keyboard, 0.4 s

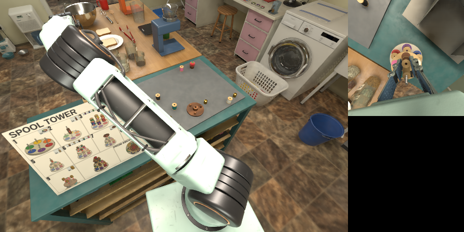R -350 529 538, 0 100 -1, -14 -1 -99, 25. Base. Head -18 54. Camera 696, 0 81 58, 100 0 0

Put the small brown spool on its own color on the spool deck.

> a1 f5 x8
